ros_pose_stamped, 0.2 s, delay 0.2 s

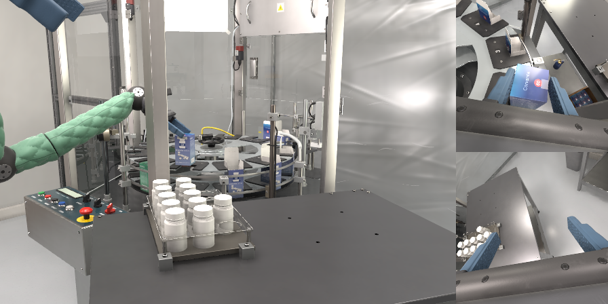R 586 -386 468, 72 23 -66, 17 -97 -15, 110. L 614 666 165, 79 -22 -57, -26 -96 1, 54. Camera 737 -814 422, 2 98 -22, 100 -2 0
right_pose: {position: {x: 0.5864, y: -0.3861, z: 0.4679}, orientation: {x: -0.910, y: -0.048, z: -0.399, w: 0.103}}
right_gripper: {position: 0.1100}
left_pose: {position: {x: 0.6140, y: 0.6664, z: 0.1653}, orientation: {x: 0.878, y: -0.116, z: 0.460, w: 0.065}}
left_gripper: {position: 0.0544}

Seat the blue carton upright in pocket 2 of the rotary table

right_pose: {position: {x: 0.5856, y: -0.3862, z: 0.4683}, orientation: {x: -0.910, y: -0.048, z: -0.399, w: 0.104}}
left_pose: {position: {x: 0.6171, y: 0.6718, z: 0.1566}, orientation: {x: 0.878, y: -0.116, z: 0.460, w: 0.063}}
left_gripper: {position: 0.0496}
